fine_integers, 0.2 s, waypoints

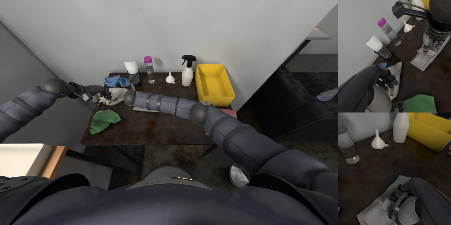R 560 151 722, 31 37 -88, 40 -88 -24, 14, tips 15 32 124, 21 62 125, 4 61 125, -13 62 122, -27 64 109. L 496 345 818, 0 0 -100, -93 37 1, 39, tips 15 -20 125, 21 -74 126, 4 -74 126, -13 -75 122, -27 -77 110. Base. Head 0 57. Camera 120 0 1300, 54 0 -84, 0 -100 0
55960,15098,72246,-27178,-5126,-5444,1391,1488,3249,12391,2088,6172,12528,422,6107,12496,-1263,6159,12176,-2739,6400,10885,49561,34513,81766,17636,-25965,-69,3946,1461,-1963,12466,2137,-7384,12560,382,-7434,12568,-1284,-7528,12190,-2739,-7710,10965,0,0,0,17,10014

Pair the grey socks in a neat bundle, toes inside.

55963,15103,72229,-27175,-5128,-5447,2380,1488,2549,12391,2088,6772,12528,422,6907,12496,-1263,6859,12176,-2739,7000,10885,49551,34494,81778,17663,-25950,-64,3955,1475,-1988,12467,2134,-7341,12557,385,-7391,12564,-1281,-7535,12187,-2734,-7729,10963,1,0,0,10,10012
